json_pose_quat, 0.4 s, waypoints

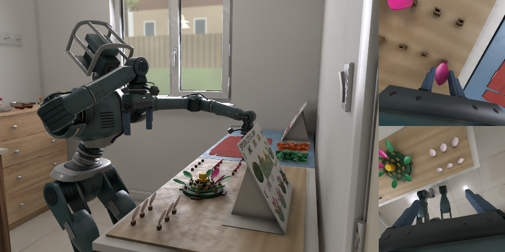R 377 -178 295, 0 0 -100, 0 -100 0, 110. L 524 488 54, -8 -1 -100, -29 96 1, 31. Base. Camera 1065 -1068 496, -48 86 -17, 88 48 0
{"right": {"position": [0.377, -0.178, 0.295], "rotation": [0.000, -1.000, 0.000, 0.000], "gripper": 0.110}, "left": {"position": [0.524, 0.488, 0.054], "rotation": [0.039, 0.146, -0.988, 0.000], "gripper": 0.031}, "base": [0.000, 0.000, 0.000]}

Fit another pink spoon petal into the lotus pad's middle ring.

{"left": {"position": [0.527, 0.478, 0.078], "rotation": [0.037, 0.142, -0.989, 0.001], "gripper": 0.027}}
